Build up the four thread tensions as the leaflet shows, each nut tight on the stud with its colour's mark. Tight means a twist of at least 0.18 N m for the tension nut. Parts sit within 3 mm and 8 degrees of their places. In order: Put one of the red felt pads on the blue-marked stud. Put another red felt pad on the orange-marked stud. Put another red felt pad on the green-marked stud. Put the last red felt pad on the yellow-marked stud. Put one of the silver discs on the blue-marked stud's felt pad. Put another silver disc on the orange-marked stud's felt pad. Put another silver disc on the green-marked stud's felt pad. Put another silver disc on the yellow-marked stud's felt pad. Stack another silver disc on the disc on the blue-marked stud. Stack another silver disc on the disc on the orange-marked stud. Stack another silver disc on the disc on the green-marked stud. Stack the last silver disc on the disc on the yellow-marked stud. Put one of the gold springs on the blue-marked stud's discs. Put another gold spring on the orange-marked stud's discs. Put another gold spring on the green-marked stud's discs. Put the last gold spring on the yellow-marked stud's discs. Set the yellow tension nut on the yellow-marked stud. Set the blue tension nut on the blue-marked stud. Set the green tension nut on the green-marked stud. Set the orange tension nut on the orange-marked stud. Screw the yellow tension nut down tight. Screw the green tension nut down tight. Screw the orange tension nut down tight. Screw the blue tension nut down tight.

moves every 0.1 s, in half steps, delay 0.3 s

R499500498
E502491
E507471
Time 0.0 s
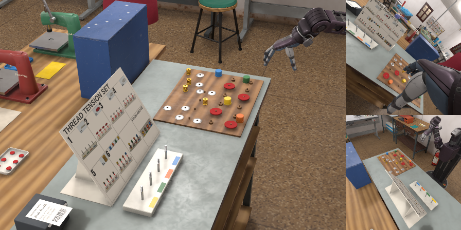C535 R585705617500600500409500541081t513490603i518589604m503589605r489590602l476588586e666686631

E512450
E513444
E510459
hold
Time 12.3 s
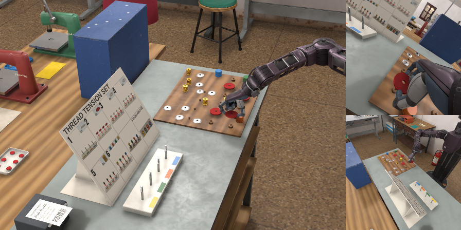C535 R549766633492598480407500536027t514513591i513567591m506537555r492533550l482533545e636715660

R499474498
hold
hold
Rt500510498r500501499
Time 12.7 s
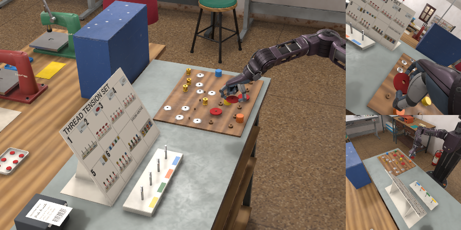C535 R549751633492598480407500536027t514512591i514567592m506538552r492535548l482535543e636706660

hold
hold
Rr499501500 B503499507
B509496518
R499500498 B516494531
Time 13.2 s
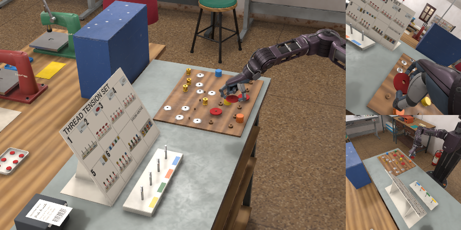C535 R548751633492598480407500536027t513512591i514567592m506538552r492535547l482535543e636706660

B522492543
B527490553
B532489563
B535488570
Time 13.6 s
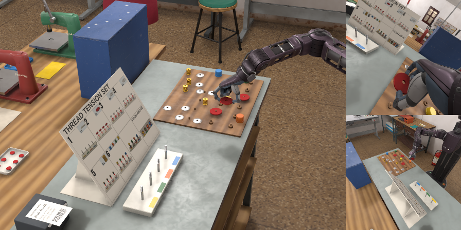C535 R540751628493598480405500530027t513512591i514567592m506538552r491536547l482535543e628706661

B538487575
B539487577
B539487577
B538487575
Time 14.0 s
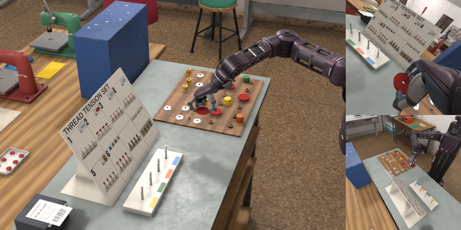C535 R516751611498598479401500511027t513512591i514567592m506538552r491536547l482535543e598706660

B536488570
B532489563
B527490555
B522492544
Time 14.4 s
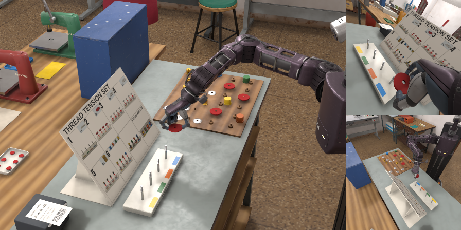C535 R492751585503598479401500488027t513512591i514567592m506538552r491536547l482535543e561706651

B517494533
B510496520
hold
hold
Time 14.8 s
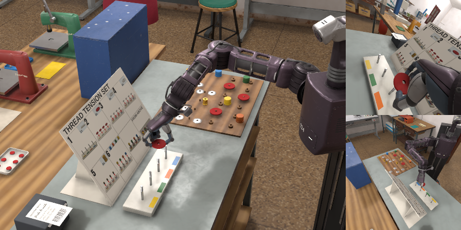C535 R479751564506598480404500473027t513512591i514567592m506538552r491536547l482535543e533706638

hold
hold
hold
hold
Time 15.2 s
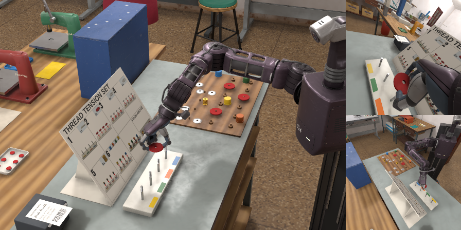C535 R479751562506598480404500471027t513512591i514567592m506538552r491536547l482535543e531706637

hold
R504496501
R508488510500506500500
R511482523500512500500
